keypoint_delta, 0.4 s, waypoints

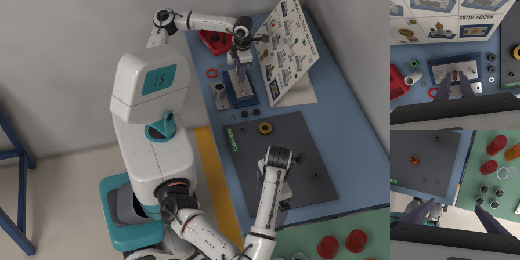R 173 1252 631, 0 100 0, 32 0 -95, 128. L 126 1358 1261, 0 100 0, 20 0 -98, 26. Base. Camera 1425, -4 81 59, 100 4 0

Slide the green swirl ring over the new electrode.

R500500500 L500456503503501489498501511 B500500500
